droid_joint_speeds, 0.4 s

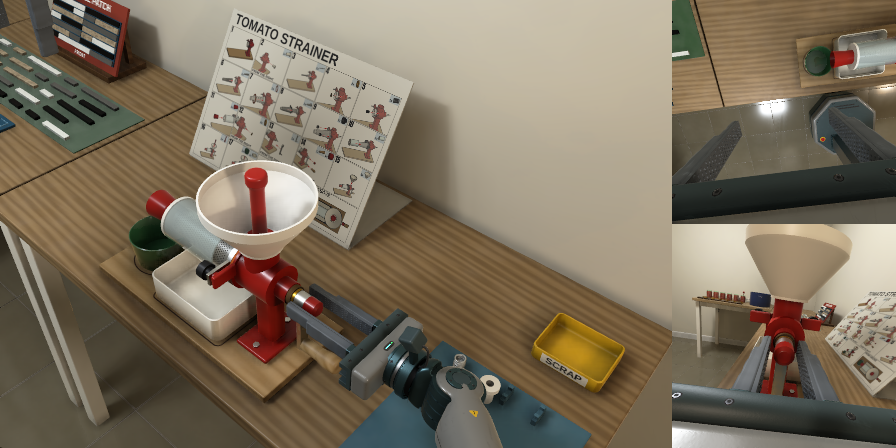R joints 54 45 -75 93 -15 44 -105, 587 -42 156, 0 100 0, 100 0 0, 38. L joints -19 129 28 94 127 -91 20, 516 471 442, 0 0 -100, 0 -100 0, 128. Torso joints 702. Base. Camera 93 -508 888, 58 49 -65, 65 -76 2

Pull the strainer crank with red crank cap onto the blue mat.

[-0.01, 0.03, 0.01, 0.00, 0.01, 0.03, 0.00, 1.00, 0.00, 0.00, 0.00, 0.00, 0.00, 0.00, 0.00, 0.00, 0.000, 0.000, 0.000, 0.000]
